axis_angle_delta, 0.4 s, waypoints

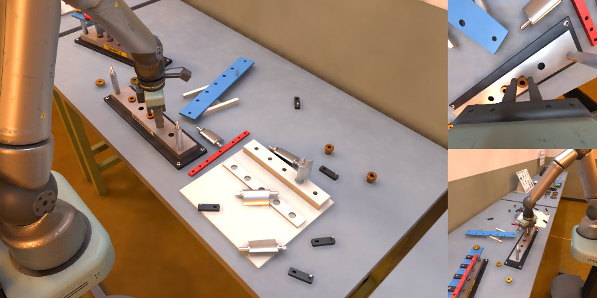R 428 165 54, 1 0 -100, -51 -86 0, 23. Camera 24 -569 782, 46 52 -72, 75 -66 -1

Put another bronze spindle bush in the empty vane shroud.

position: 0.0 0.0 -0.7; rotation: 0.02 1.00 -0.02 0.1; gripper: 0.0
